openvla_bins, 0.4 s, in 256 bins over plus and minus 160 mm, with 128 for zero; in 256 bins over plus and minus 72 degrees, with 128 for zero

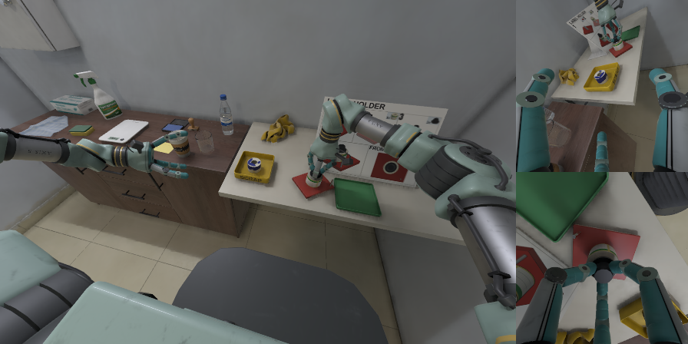R 225 -5 655, 0 69 72, -100 3 -2, 22, tips 0 -18 146, 18 10 146, -16 10 146. L -250 -45 579, 91 0 42, 31 68 -67, 142, tips 0 82 147, 71 -41 147, -71 -41 147. Base. Camera 546, 0 -70 -72

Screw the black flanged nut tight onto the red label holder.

128 129 127 128 182 185 13 128 128 128 128 128 128 128 128 128 128 128 128 128 128 128 255 128 128 128 128 128 128 128 128 128 128 128 128
